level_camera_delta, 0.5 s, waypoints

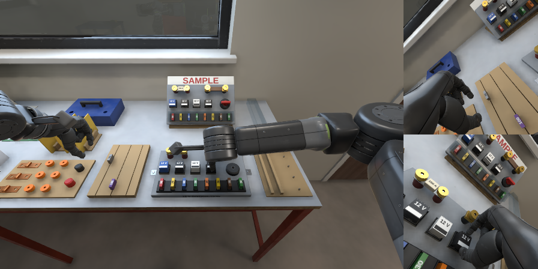R 37 455 352, 7 100 0, -1 0 100, 16, tips 17 24 125, 17 64 125, 7 45 63, -10 43 56, -22 42 51. L -335 358 327, 0 100 0, 1 0 -100, 19, tips 15 -23 124, 15 -71 126, 6 -43 74, -10 -40 66, -21 -39 59. Base. Head 0 40. Camera 515, 0 68 73, 100 0 0

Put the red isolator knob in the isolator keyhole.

R602474540500500500498t498503499i498501499m499499511r500498510l501497509 L500500500500499501501t500500501i500501500m500500500r500500500l500500500 B500500500
